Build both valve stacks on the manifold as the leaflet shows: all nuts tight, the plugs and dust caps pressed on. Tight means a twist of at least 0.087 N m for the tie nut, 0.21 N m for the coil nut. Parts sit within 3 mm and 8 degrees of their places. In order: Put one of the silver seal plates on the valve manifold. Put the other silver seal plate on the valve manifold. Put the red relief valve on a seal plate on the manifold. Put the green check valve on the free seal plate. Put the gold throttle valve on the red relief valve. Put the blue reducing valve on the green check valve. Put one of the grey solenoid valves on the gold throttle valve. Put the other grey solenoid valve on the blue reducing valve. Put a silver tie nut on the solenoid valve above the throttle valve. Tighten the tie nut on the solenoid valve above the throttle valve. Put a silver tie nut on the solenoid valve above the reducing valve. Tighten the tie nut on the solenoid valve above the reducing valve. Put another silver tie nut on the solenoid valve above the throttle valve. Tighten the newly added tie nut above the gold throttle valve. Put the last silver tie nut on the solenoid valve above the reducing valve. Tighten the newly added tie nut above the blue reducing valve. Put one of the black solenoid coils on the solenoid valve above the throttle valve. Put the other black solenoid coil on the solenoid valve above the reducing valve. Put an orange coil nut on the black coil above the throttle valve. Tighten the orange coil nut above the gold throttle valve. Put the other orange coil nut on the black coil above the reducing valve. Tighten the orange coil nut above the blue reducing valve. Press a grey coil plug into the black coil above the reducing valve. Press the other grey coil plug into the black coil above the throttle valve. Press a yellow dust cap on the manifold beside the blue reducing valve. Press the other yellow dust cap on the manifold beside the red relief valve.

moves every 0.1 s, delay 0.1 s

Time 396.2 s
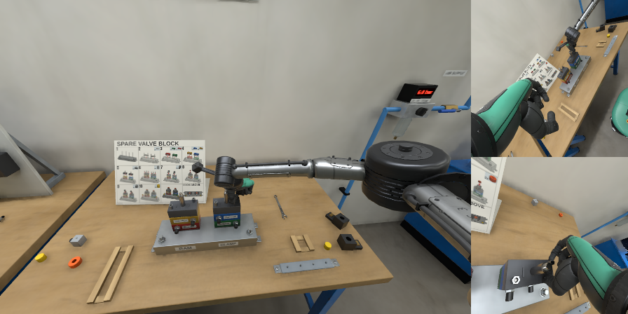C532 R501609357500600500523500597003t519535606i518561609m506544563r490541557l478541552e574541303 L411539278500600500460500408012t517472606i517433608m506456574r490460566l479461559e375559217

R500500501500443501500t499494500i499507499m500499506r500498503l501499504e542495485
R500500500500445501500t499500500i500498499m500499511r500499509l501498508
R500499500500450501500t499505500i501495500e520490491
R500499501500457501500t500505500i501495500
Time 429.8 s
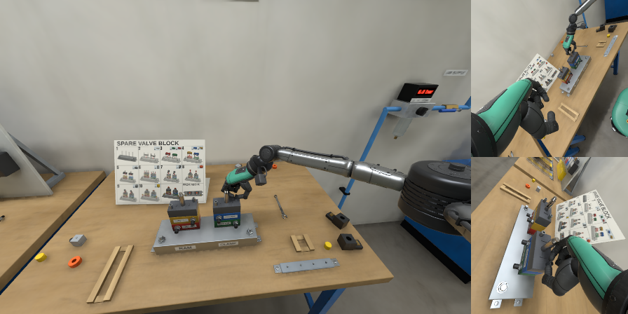C532 R501609358500600500403500525003t518534607i519559608m507543574r490540566l479539560e586548298 L411538278500600500460500408012t517472606i517433608m506456574r490460566l479461559e375559217

Rt500499500i500495500
Ri501495500
Rt500506497i501496497m500500499l500500499
Rt501514493i502489493m500500497r500500497l500500498
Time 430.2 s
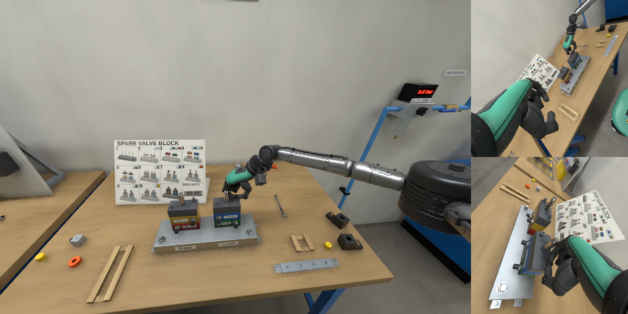C532 R501609358500600500403500525001t518533606i519556608m507543574r490540566l479539560e586548298 L411539278500600500460500408012t517472606i517433608m506456574r490460566l479461559e375559217

Rt502520488i503484487l501500497
Ri504483487m500500497r500500497
Rt503520488i504481487m500500497r500500497l501501497
Rm500500497r500500497
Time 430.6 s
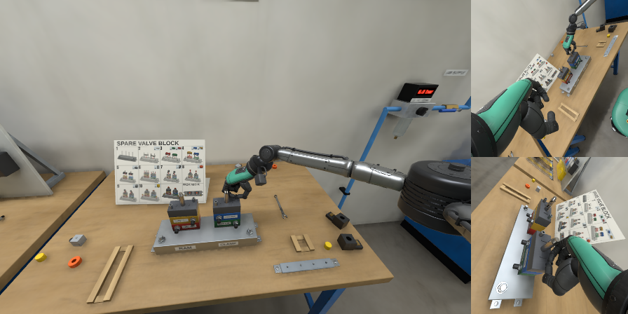C532 R501609358500600500403500525000t518536606i519556608m507544570r490540562l479539556e586548298 L411538278500600500460500408012t517472606i517433608m506456574r490460566l479461559e375559217

Ri504481486m500500497r500500497l500500498
Rm500500497r500500497l500500498
hold
Rm500500497r500501498l500501498
hold
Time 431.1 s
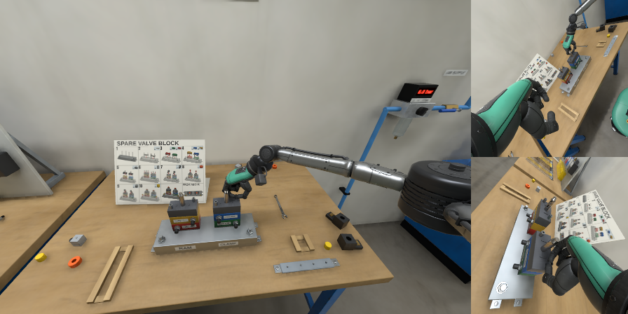C532 R501609358500600500403500525000t518536606i519556608m507544565r491540558l479540553e586548298 L411538278500600500460500408012t517472606i517433608m506456574r490460566l479461559e375559217

hold
R501500499500508499500m500501498r499501499l500501499
R502500499500515499500
R502500499500519499500
R502500499500519500500r500501499l500501499
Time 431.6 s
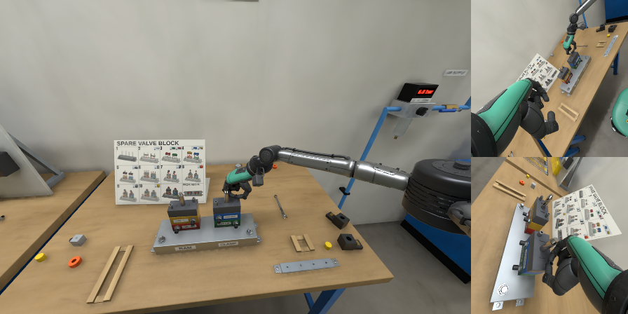C532 R501609358500600500407500538000t518536606i519556608m507545563r490541557l478541552e588546297 L411539278500600500460500408012t517472606i517433608m506456574r490460566l479461559e375559217

R502500498500519500500
R502500498499520500500
R502500498499520500500
R502500498500519499500e499492501
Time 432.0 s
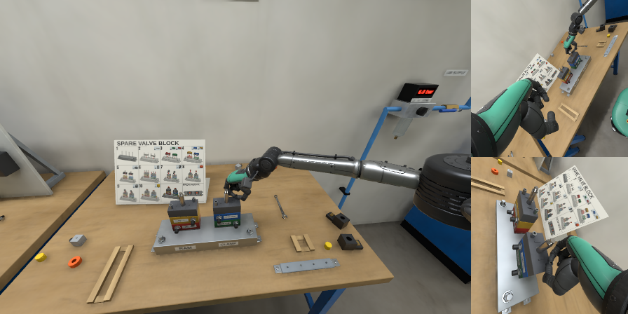C532 R502609358500600500422500562000t518536606i519556608m507545563r490542556l478542551e590543297 L411539278500600500460500408012t517472606i517433608m506456574r490460566l479461559e375559217

R502501498500519499500
R501500498500520499500
R502500497500520500500
R502500497500520500500
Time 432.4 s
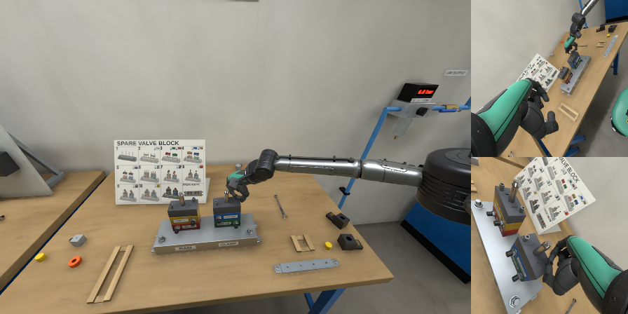C532 R502609358500600500439500579000t518536606i519556608m507545563r490542556l478542551e589541297 L411539278500600500460500408012t517472606i517433608m506456574r490460566l479461559e375559217

R502500497500520499500
R501500498500520499500e492498504
R501500498500519500500
R501500497499519500500
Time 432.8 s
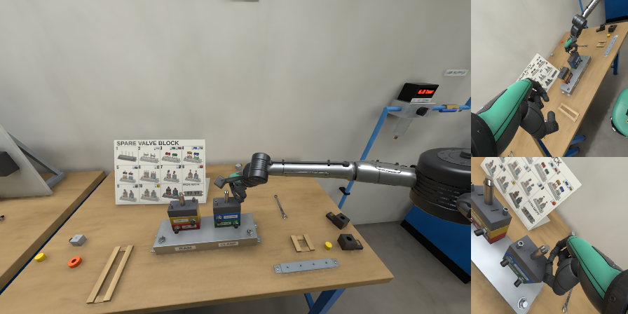C532 R502609358500600500466500594000t517536606i519557608m507545563r490542556l478542551e586541299 L411539278500600500460500408012t517472606i517433608m506456574r490460566l479461559e375559217

R501500497499520499500
R501500497499520499500
R501500497500520499500
R501500497500519500500e486499505
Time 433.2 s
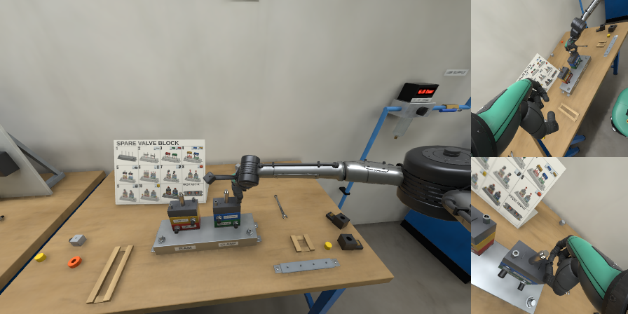C532 R502609357500600500493500600000t517536606i519557609m507545563r490542556l478542551e581543300 L411539278500600500460500408012t517472606i517433608m506456574r490460566l479461559e375559216

R501500497500515500500
R501500498499510500500
R501500498499507499500
R501500498500507499500
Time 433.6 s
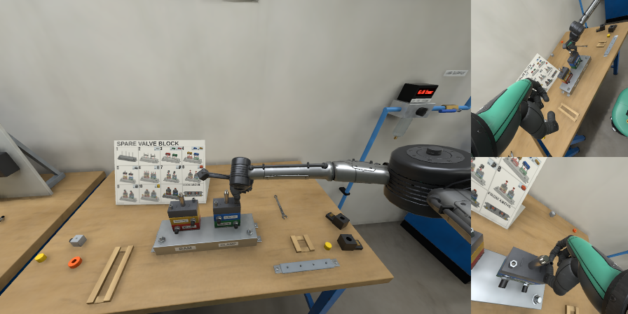C532 R502609357499600500512500599000t516536607i519557609m507545563r490542556l478542551e578543302 L411539278500600500460500408012t517472606i517433608m506456574r490460566l479461559e375559217

R501500498500507500500
R501500498499507500500
R501500498499507500500
R501500498500507499500
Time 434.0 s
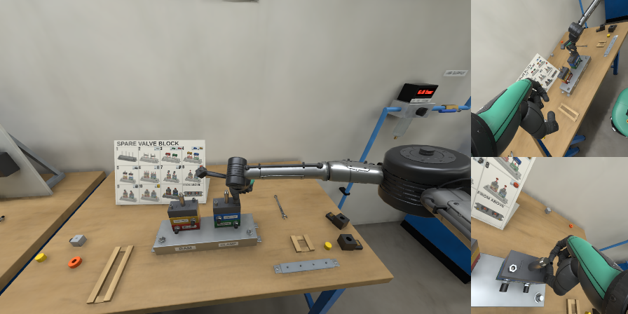C532 R502609357500600500521500598000t516536606i519557609m507545563r490542556l478542551e576543302 L411539278500600500460500408012t517472606i517433608m506456574r490460566l479461559e375559217

R500500497500507499500
R500500498499507500500
R500500498499506500500
R500500498500507500500
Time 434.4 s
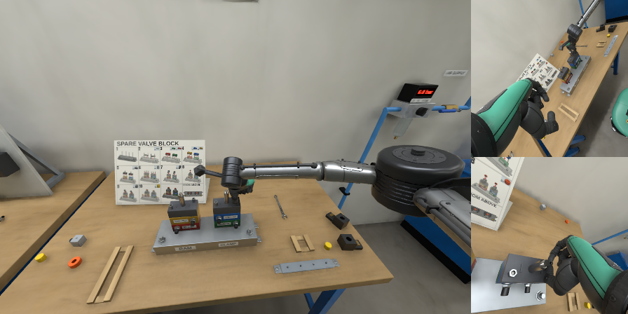C532 R502609357500600500530500595000t515536606i519557609m507545563r490542556l478542551e573544303 L411539278500600500460500408012t517472606i517433608m506456574r490460566l479461559e375559217

R500500498500512500500
R500500498500517500500
R499500498500519500500e482501504
R499500498499519500500
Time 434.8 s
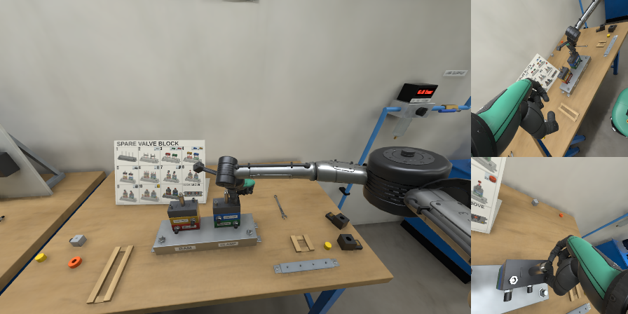C532 R502609357499600500548500588000t516536606i519557609m507545563r490542556l478542551e568545304 L411539278500600500460500408012t517472606i517433608m506456574r490460566l479461559e375559217

R499500498499519499500
R498500499500518499500
R498499499500512500500t506519488r500501499
hold
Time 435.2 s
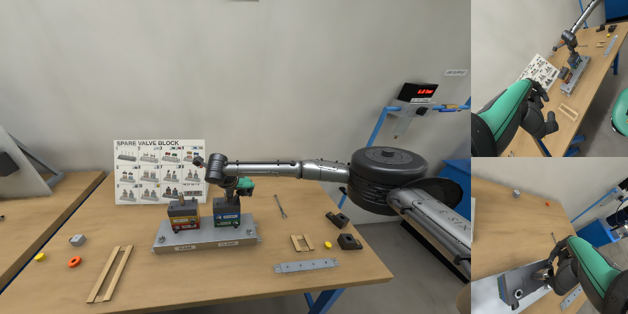C532 R502609356500600500569500573000t515537606i519556608m507545563r490542556l478542551e562546305 L411538278500600500460500408012t517472606i517433608m506456574r490460566l479461559e374559217

hold
Rt506515492i503485490
Rt502505498i501494497
Rt500499500i500501500
Rt500498500
Rt500498500i500502500
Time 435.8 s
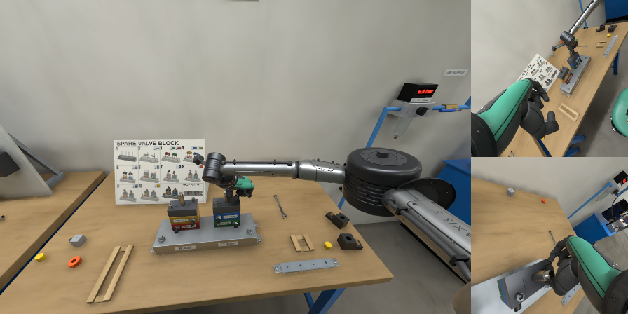C532 R502609356500600500570500572000t515536606i519557609m507545563r490543556l478542551e562546305 L411538278500600500460500408012t517472606i517433608m506456574r490460566l479461559e374559217

R499500500t500497500i500502499
Rt500495500i499506499m500500502r500499502l500499501
Rt501493500i499509499m500499506r500497503
Rt502495500i499507500r500498506l501498505
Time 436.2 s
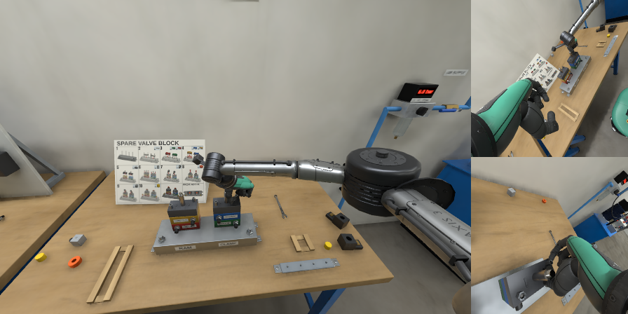C532 R502609356499600500570501572007t515532606i518562608m507545564r490542556l478541551e562546305 L411538278500600500460500408012t517472606i517433608m506456574r490460566l479461559e375559217

Ri500503500m500500506r500499504l501499503
Rm500500506r500501505l501499506
Ri500499500r500500505
Rl500499504
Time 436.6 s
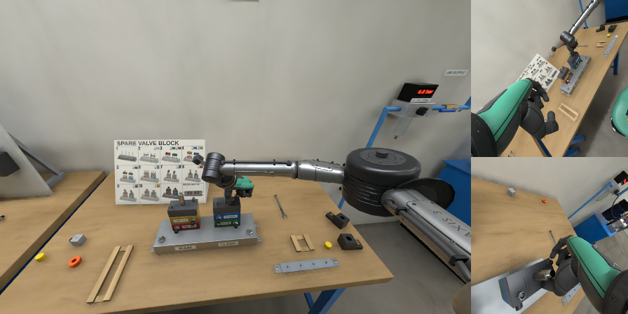C532 R502609356500600500570501572012t517528606i518567608m507544572r490541563l479540557e562546305 L411538278500600500460500408012t517472606i517433608m506456574r490460566l479461559e375559217

hold
hold
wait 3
R500500501
hold
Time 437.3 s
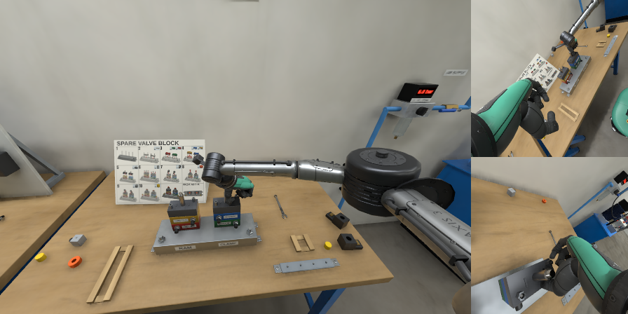C532 R502609356500600500570501572012t517528606i518566608m507544574r490540566l478539559e562546305 L411538278500600500460500408012t517472606i517433608m506456574r490460566l479461559e375559217

R500500500
hold
R501500500500499500500
R501500500500494500500
R500500500500488500500
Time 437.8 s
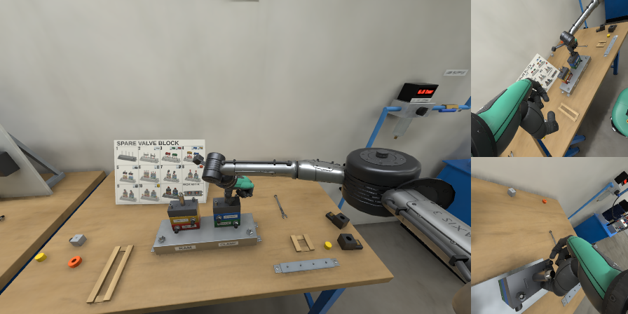C532 R502609357500600500567501574012t517528606i518566608m507544574r490540566l478539559e563546305 L411538278500600500460500408012t517472606i517433608m506456574r490460566l479461559e375559217

R500500500500480500500
R500500500500472500500e525492496
R501499500500464500500
R501499500500458501500
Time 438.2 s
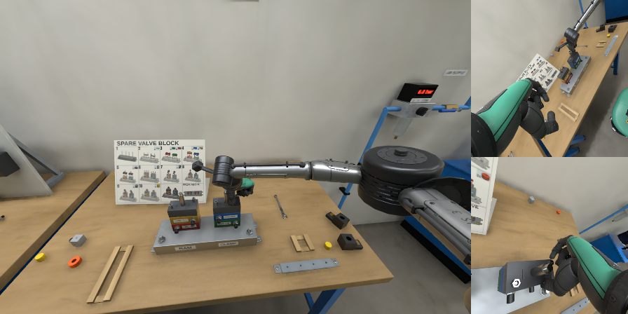C532 R502609357500600500535500594012t517528606i518566608m507544574r490540566l478539559e572544303 L411539278500600500460500408012t517472606i517433608m506456574r490460566l479461559e375559217

R501500500500454501500e537494489
R500500501500453501500
R500499501500456501500
R500500501500461501500
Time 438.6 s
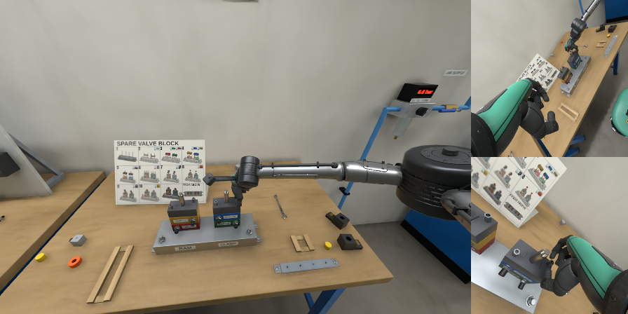C532 R502609357501600500471500596012t517528606i518566608m507544574r490541566l478539559e585542299 L411539278500600500460500408012t517472606i517433608m506456574r490460566l479461559e375559217

R500499501500469501500
R500500501500477501500e508497496
R500500501500485501500
R500499500500491501500
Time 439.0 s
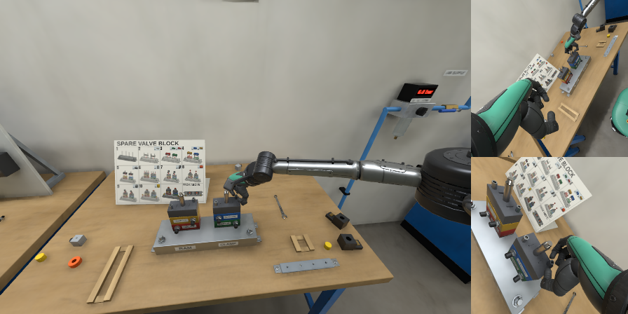C532 R502609358500600501439500579012t517528606i518566608m507544574r490541566l478539559e589541297 L411539278500600500460500408012t517472606i517433608m506456574r490460566l479461559e375559217

R500499500500495501500
hold
hold
hold
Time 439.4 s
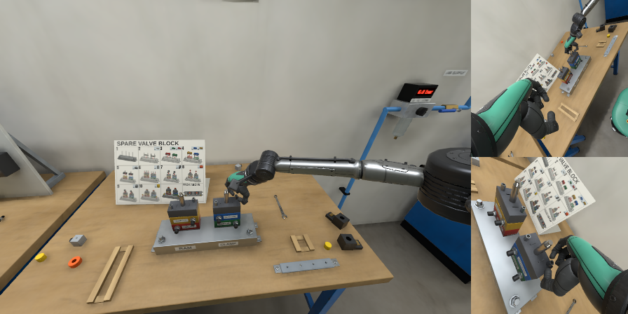C532 R502609358500600501435499576012t517528606i518566608m507544574r490541566l478539559e589541297 L411539278500600500460500408012t517472606i517433608m506456574r490460566l479461559e375559217

R501500500499507500500
R501500499499513499500
R500500499500517499500
R499500499500519500500
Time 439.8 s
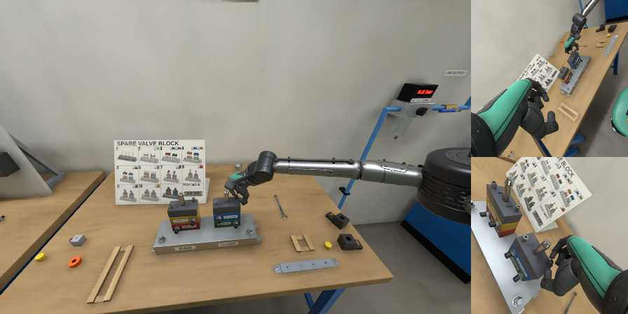C532 R502609357500600500448500585012t517528606i518566608m507544574r490541566l478539559e588541297 L411539278500600500460500408012t517472606i517433608m506456574r490460566l479461559e375559217

R500500500500516500500
R500499500500510500500t501503500i500497500e494497503
Rt500505500i500495500
R500500499500501499500i500495500
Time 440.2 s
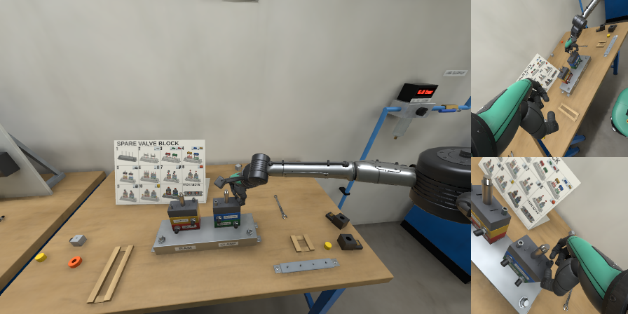C532 R502609357499600500462500593009t517530606i518564608m507544574r490541566l478539559e587541298 L411539278500600500460500408012t517472606i517433608m506456574r490460566l479461559e375559217

Rt500503500i501495500
R500500500500500500500i500495500
Rt500501500i500495500
Rt500502500i500500499
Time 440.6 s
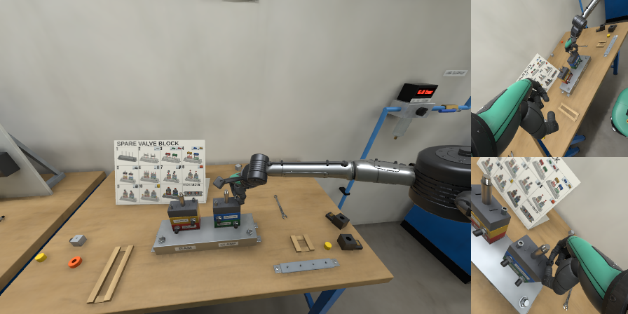C532 R502609357500600500463500593003t517533606i518559608m507544574r490541566l478539559e587541298 L411539278500600500460500408012t517472606i517433608m506456574r490460566l479461559e375559217

Rt500503500i500501499
Rt500504500
hold
Rt500501500
Rt501505496i501493497m499500499r500500499l500500499
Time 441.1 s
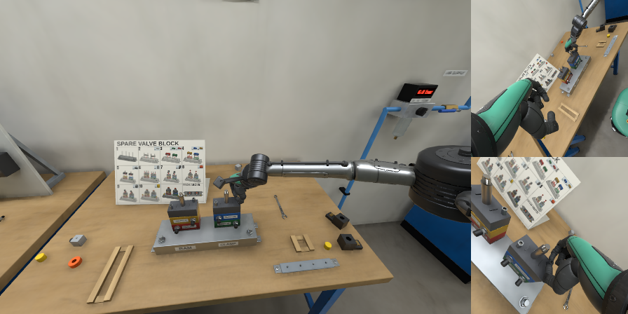C532 R502609357500600500462500593000t518537606i518559607m506544573r490541565l478539559e587541298 L411539278500600500460500408012t517472606i517433608m506456574r490460566l479461559e375559217

Rt502513491i503486492m500500497r500500497l501500497
Rt503518487i504482488
Rt503517489m500500497r500500497l501501497
Rt502518488i503482488m500500497r500500497l501501497
Ri504482488m500500497
Rm500500497r500500497l500500498
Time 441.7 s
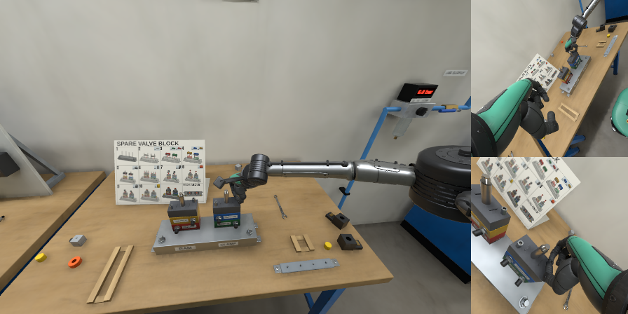C532 R502609357500600500463500593000t518538606i519558607m506544569r490540561l479540555e587541298 L411539278500600500460500408012t517472606i517433608m506456574r490460566l479461559e375559217

Rm500500497l500500498
Rm500500497r500501497l500500498
hold
R500499500500501500500m500500497l500501499
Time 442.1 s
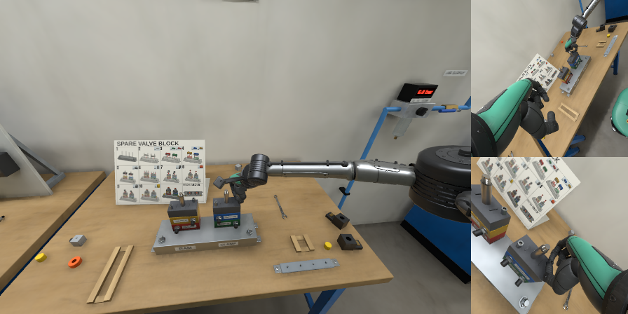C532 R502609357500600500462500593000t518538606i518558607m507544565r491541558l479540552e587541298 L411539278500600500460500408012t517472606i517433608m506456574r490460566l479461559e375559217

R500499500500507500500m500501498r499501498l500501499
R500498499500514500500
R500498499500517500500
R500498499500518499500r500501499l500501499
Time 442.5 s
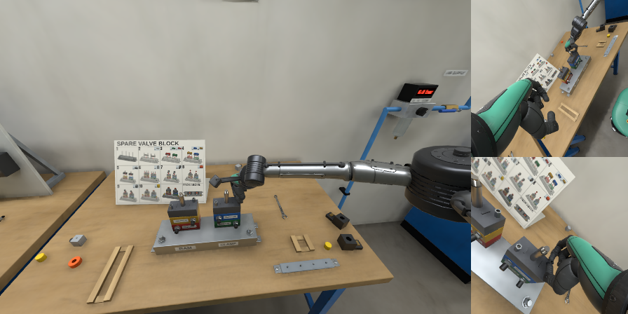C532 R502609357500600500478500597000t516538606i518558608m507545563r490542556l479541551e585542299 L411539278500600500460500408012t517472606i517433608m506456574r490460566l479461559e375559217

R500498499500518499500
R501498499500518500500
R501498499500518500500e487498505
R501498499500517500500
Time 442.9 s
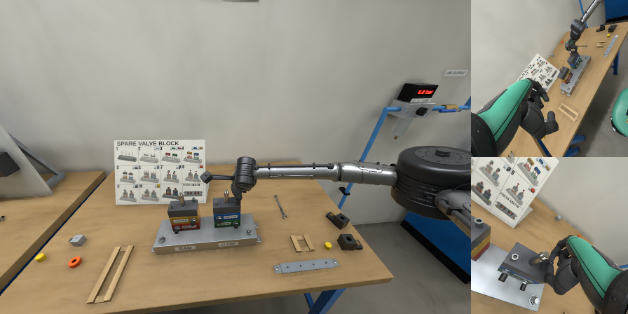C532 R502609357500600500503500600000t516538606i518558608m507545563r490543556l478542550e580542301 L411539278500600500460500408012t517472606i517433608m506456574r490460566l479461559e375559217

R500498499500511500500
hold
hold
Rt504514491i503485491
Rt501505497i501495497
